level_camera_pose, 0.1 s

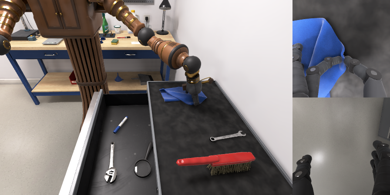R -687 392 395, 0 100 0, 100 0 6, 126, tips 0 -75 145, 23 74 147, 0 74 147, -23 74 147. L 273 529 618, 28 96 5, 2 4 -100, 1, tips 0 13 143, 23 -85 142, 0 -6 142, -23 -89 140. Camera 708, 1 63 77, 100 -2 0
R328598349500600500600500506126t500500500i500500500m500500500r500500500 L568632405528596505502504400001t500500500i500500500m500500500r500500500

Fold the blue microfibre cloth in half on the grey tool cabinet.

L568634405528596505502505400000t500481491i500505501m500523487r500504503
